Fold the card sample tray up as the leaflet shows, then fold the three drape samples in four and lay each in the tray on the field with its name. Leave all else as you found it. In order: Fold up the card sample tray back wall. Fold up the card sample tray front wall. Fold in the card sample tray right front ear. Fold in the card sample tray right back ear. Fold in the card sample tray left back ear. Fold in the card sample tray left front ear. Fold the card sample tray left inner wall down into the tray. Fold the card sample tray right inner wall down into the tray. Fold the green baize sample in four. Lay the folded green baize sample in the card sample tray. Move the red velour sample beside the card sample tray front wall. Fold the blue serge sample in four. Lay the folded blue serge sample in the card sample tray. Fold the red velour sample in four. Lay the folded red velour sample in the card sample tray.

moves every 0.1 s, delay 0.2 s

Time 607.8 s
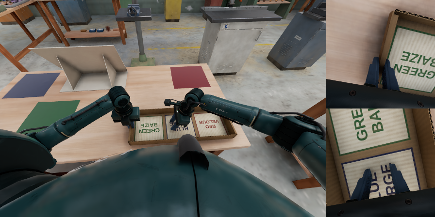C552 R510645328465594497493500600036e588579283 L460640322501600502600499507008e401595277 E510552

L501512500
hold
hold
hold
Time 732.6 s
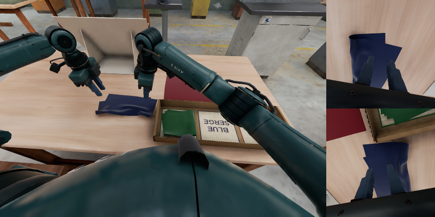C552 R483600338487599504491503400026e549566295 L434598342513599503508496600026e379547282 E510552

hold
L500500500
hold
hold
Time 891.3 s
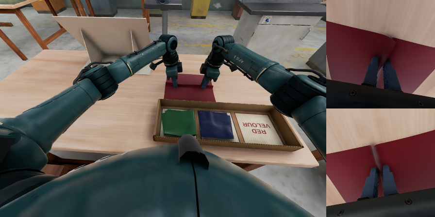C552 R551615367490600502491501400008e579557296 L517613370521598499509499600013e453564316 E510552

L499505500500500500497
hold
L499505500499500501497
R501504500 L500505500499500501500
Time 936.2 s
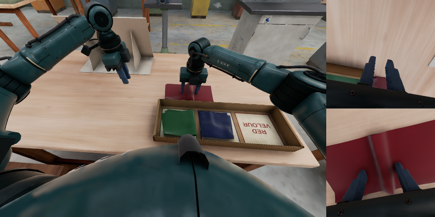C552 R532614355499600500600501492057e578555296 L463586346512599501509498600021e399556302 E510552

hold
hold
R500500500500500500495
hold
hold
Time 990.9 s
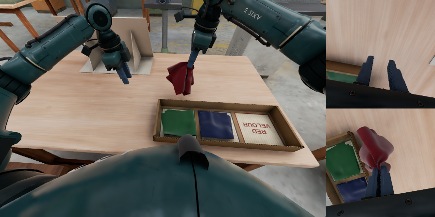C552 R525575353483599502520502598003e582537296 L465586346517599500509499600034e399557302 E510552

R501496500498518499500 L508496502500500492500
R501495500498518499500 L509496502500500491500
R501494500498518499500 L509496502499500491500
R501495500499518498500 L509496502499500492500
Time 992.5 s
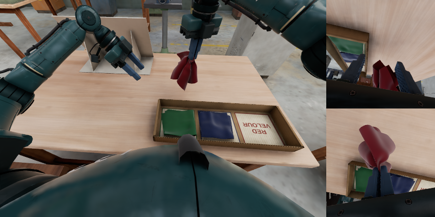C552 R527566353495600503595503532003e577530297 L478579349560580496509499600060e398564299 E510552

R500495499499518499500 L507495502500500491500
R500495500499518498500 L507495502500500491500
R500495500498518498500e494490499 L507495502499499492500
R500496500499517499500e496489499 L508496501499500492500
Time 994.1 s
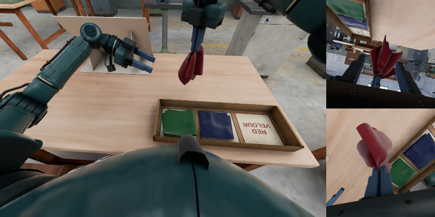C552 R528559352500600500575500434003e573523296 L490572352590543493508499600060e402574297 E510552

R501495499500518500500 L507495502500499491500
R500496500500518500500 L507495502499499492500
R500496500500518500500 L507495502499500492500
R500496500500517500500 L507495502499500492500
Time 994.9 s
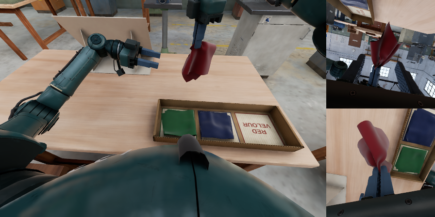C552 R528556352501600500532500405003e573520295 L496568353598520493507499600060e407581296 E510552

R500496500500518500500 L507495502499500491500
R500496500500518500500 L506494502499500491500
R500496500500517500500 L506495501499500492500
R501497500500511500500 L504497501
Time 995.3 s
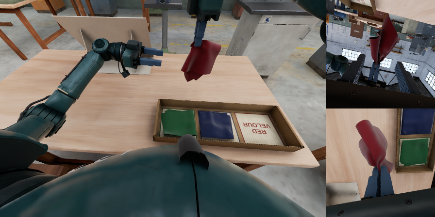C552 R528554351501600500507500400003e572518295 L499566354599509493507499600060e411585296 E510552

hold
hold
hold
hold
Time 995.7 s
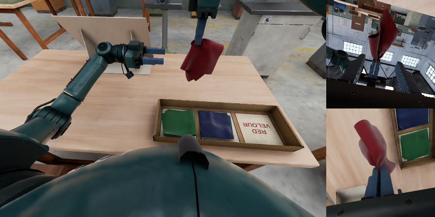C552 R529553351501600500490500400003e572517295 L500564355600501493507500600060e413587295 E510552

hold
hold
hold
hold
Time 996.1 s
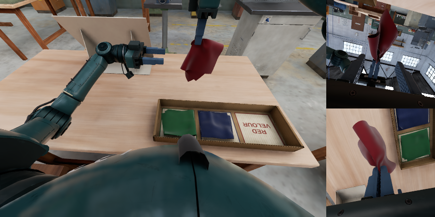C552 R529553351501600500490500400003e572517295 L500564355600502493507500600060e413587295 E510552

hold
hold
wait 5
R500499500 L500500500500500499480
R499492500 L503503499
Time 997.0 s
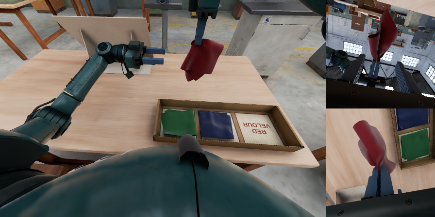C552 R529553351501600500491500400003e572517295 L500564355600502493507500600060e413587295 E510552

R499484500 L505507499
R500480500501500500500 L507508498
R501479501 L506508498
R501479501 L506508498
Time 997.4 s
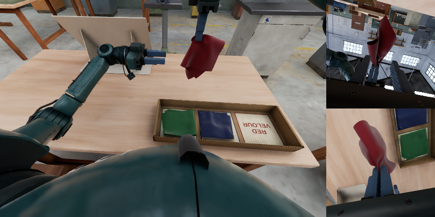C552 R528549351501600500490500400003e571515294 L502566354600501493507499600040e414588295 E510552

R500479500 L506509499
R501479500e490484495 L506509499501500500500e502501500
R501480500 L506508499
R500486500
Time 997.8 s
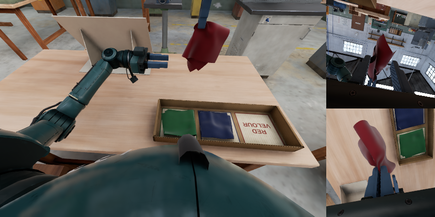C552 R529540352500600501491501400003e567511293 L504570354600501493507499600040e415590294 E510552

hold
hold
L500500500
hold
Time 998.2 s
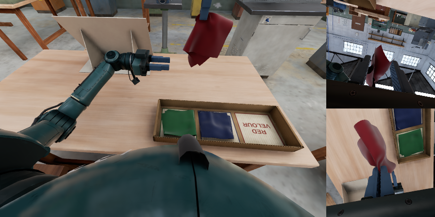C552 R529536352501600501491501400003e564507292 L505571354600501493507499600040e416590294 E510552

hold
hold
hold
hold
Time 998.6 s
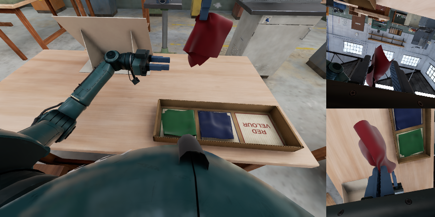C552 R529536352501600501491501400003e564507292 L505571354600501493507499600040e416590294 E510552

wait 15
L511500499
L522499499
R501500500500500501500 L529499499
L529499499
L528499498
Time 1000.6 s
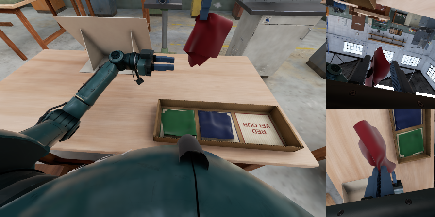C552 R529536352501600501491501400003e564507292 L511571353600501493507499600040e418590295 E510552

L528499497
L529499497
L527499498e515498507
L517499499
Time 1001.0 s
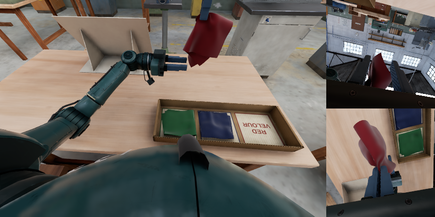C552 R529536352500600501491501400003e565507292 L523571352600501493507499600040e426591298 E510552

L506500500
hold
hold
hold
L500500500500500500494
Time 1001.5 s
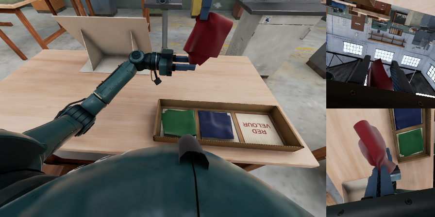C552 R529536352500600501491501400003e565507292 L529571352600501493507499600040e430590300 E510552

hold
hold
L500500500500500500494
hold
L500500500500500500494
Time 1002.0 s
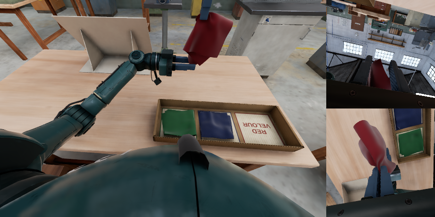C552 R529536352500600501491501400003e565507292 L529571352600501493507499600034e430590300 E510552

hold
L500500500500500500494
hold
L500500500500500500494
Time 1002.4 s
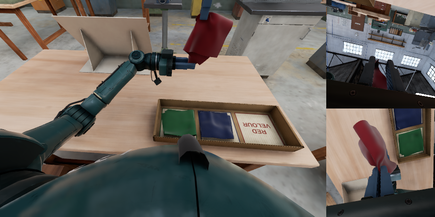C552 R529536352500600501491501400003e565507292 L529571352600501493507499600022e430590300 E510552

hold
L500500500500500500497
hold
L500500500500500500497
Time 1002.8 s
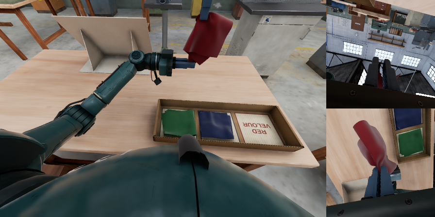C552 R529536352500600501491501400003e565507292 L529571352600501493507499600010e430590300 E510552

hold
hold
hold
hold
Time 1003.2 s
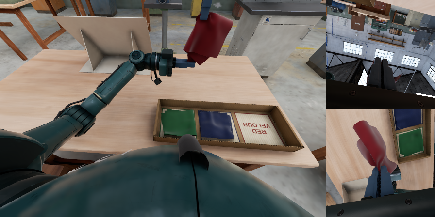C552 R529536352500600501491501400003e565507292 L529571352600501493507499600002e430590300 E510552

L500500500500500500504
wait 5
R500503500 L495497500500500508500
R501506500 L491494501501500516500
R502508500 L488491501502500520500
R502508499 L489492500502500520500
R502508499 L488491500502500520500
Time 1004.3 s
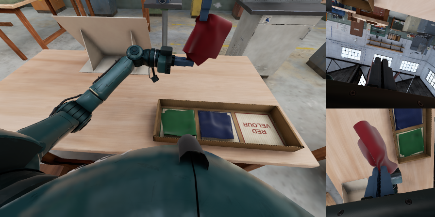C552 R529537352500600501491501400003e565508292 L528569352599511493507499600002e427586302 E510552

R501507499 L488491499502501520500
R501508499 L487491499502501520500
R502508499 L487491500502500519500
R502508499 L487491500502500519500
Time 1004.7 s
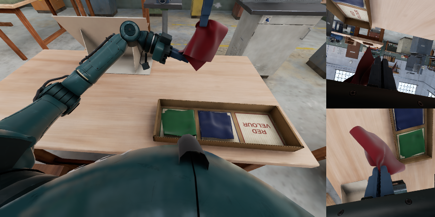C552 R530540351500600501491501400003e568509292 L523566352592539493508498600002e422572309 E510552

R501508499 L487490500502500520500e502464511
R501508499 L486489501502500520500
R502507499 L486490501502500520500
R502507499 L486491500501500520500
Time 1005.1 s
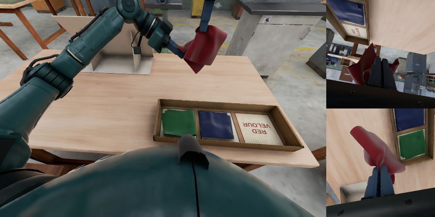C552 R530544351500600501491501400003e571511292 L518562352577564495509498600002e421559313 E510552

R502508499 L486490500501500520500
R502508500 L485489500502500520500
R502507500 L485489501502500520500
R501507499 L485489501502500520500
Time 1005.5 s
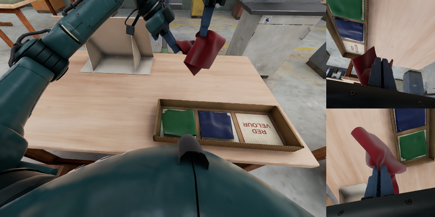C552 R531547350500600501491501400003e573512293 L512557352556583496509499600002e425546316 E510552

R501508499 L486489500502501519500
R501508499499501499500 L485488500502500520500e514471499
R501508500 L485488501502500520500e514465497
R501507500500500500500 L485487501502500520500e515463495
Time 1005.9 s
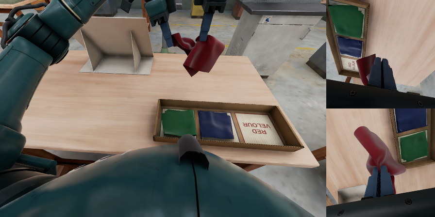C552 R532550350500600501491501400003e575514293 L506553352530595498509499600002e432535318 E510552

R501507500 L485488500502500518500e512465493
R501504500 L491492500501500512500e508477494
L496497500
R500500500
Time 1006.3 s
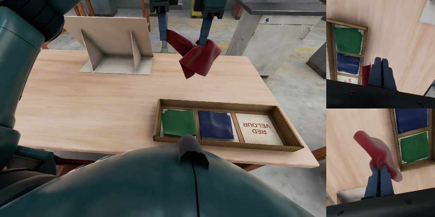C552 R532553350500600500490500400003e576515293 L500548353503600501510499600002e437520316 E510552

hold
hold
hold
hold
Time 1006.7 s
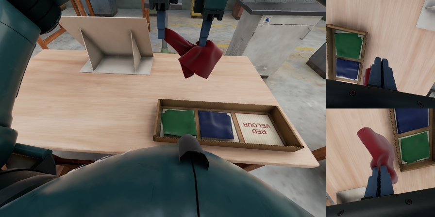C552 R532554350500600500490500400003e577515293 L499547353499600501510499600002e438518315 E510552

R500500500500500500537
hold
hold
hold
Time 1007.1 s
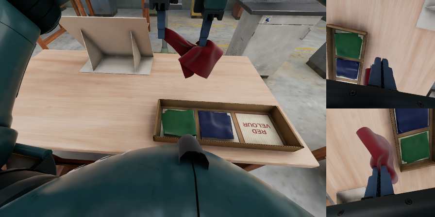C552 R532554350500600500490500400006e577515293 L499547353499600501510499600002e438518315 E510552

hold
hold
hold
hold
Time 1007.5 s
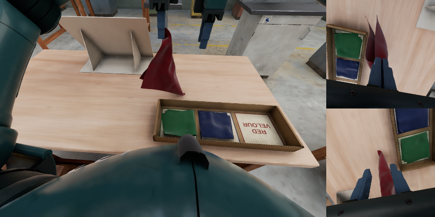C552 R532554350500600500490500400040e577515293 L499547353499600501510499600002e438518315 E510552

hold
hold
hold
hold
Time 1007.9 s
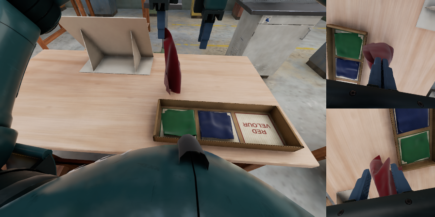C552 R532554350500600500490500400040e577515293 L499547353499600501510499600002e438518315 E510552

hold
hold
hold
hold
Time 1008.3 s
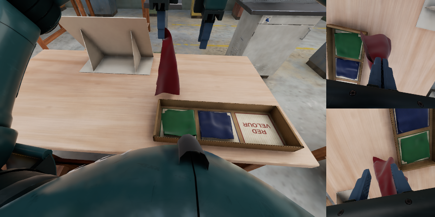C552 R532554350500600500490500400040e577515293 L499547353499600501510499600002e438518315 E510552

R508490498 L497495500
R513483496500500501500 L495491501e498491497
R508492496501500507500 L494488500e496488495
R499509497501500514500 L495488500e497488495
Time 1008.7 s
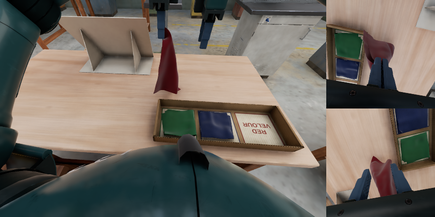C552 R533552350500600500490500400040e577515293 L498547352499600501510499600002e438518315 E510552

R496518499501500518500 L494488501e498489496
R496518500501500518500 L495488500e498490496
R495518500502500518500 L494488499e497490495
R494518500502500518500 L494488500e498489495
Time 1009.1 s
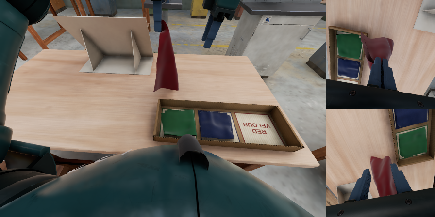C552 R534553349484599502490500400040e586518291 L496542353499600501510499600002e437513313 E510552

R494517499501500518500 L494488500e498489495
R494516499501500518500 L494488499e497490495
R494516499502500518500 L493488499e497491495
R494517500502500519500 L493488500e497490494
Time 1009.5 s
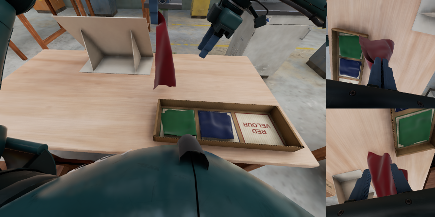C552 R532561349459591504490500400040e597529288 L494537353499600501510499600002e436509311 E510552

R494517500501500519500 L494489500e498490494
R494516500501500518500 L495489500e499492495
R494516500502500518500 L495488499e499491494
R495515500502500518500 L495489499e499490494
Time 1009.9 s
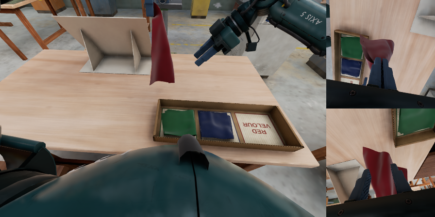C552 R529568348437577506490499400040e604541285 L491532352499600501510499600002e435505309 E510552

R496516499502500518500 L494489499e498491494
R496515499502500518500 L493489500e498492494
R496515499502500518500 L493488500e499492494
R497514500501500517500 L494489500500500499500e499492495
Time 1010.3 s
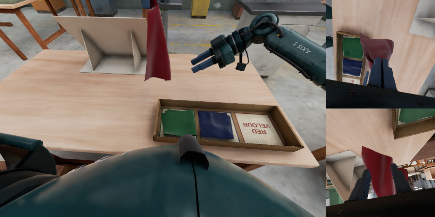C552 R527574348419558507491499400040e608553280 L489527352499600501510499600002e435501307 E510552

R498510500501500511500 L496493500
R499503500
R499499500500500501500
R500500499
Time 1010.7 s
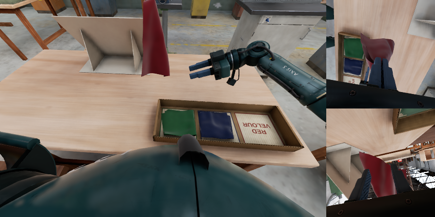C552 R525580348408538508491499400040e608565277 L486523352500600501510499600002e434498305 E510552

hold
hold
hold
hold
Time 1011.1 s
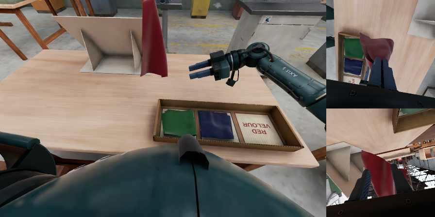C552 R525579348408537508491499400040e608565276 L486523352500600501510499600002e434498305 E510552

hold
hold
hold
hold
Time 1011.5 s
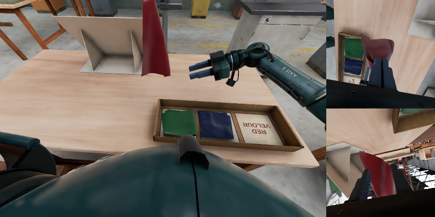C552 R525580348408538508491499400040e608565276 L486523352500600501510499600002e434498305 E510552

hold
hold
hold
hold
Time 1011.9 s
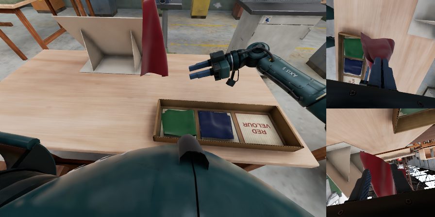C552 R525579348408538508491499400040e608565276 L486523352500600501510499600002e434498305 E510552

hold
hold
hold
hold
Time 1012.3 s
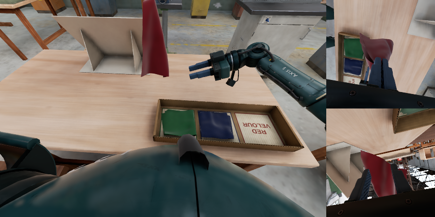C552 R525579348408538508491499400040e608565276 L486523352500600501510499600002e434498305 E510552

hold
hold
hold
hold
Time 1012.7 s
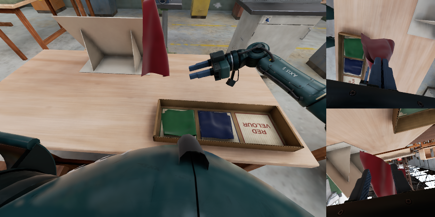C552 R525579348408538508491499400040e608565276 L486523352500600501510499600002e434498305 E510552

R500499500 L500500500500493500500
R500498500 L500499500500487500500
R500498500 L500499500500484500500
R499498500 L500500500500484500500
R499498501 L500501501500484500500
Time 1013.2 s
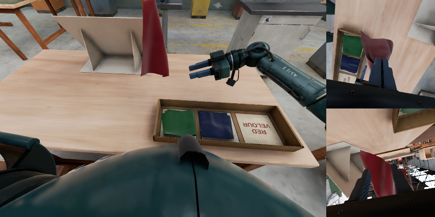C552 R525579348408538508491499400040e608565276 L486523352500600501498499600002e434498305 E510552

R499497501 L500500501500484500500
R499497501 L500500500500484500500e502496498
R499497500 L500500500500484501500
L500500500500484500500
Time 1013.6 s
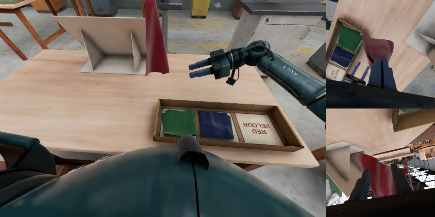C552 R525578348408538508491499400040e608564277 L486523352499600501474499597002e434497305 E510552

R500498500 L500500500500484500500
R499498500 L500500500500484500500
R499497500 L500500500500484500500
R499498500 L500499500500484500500
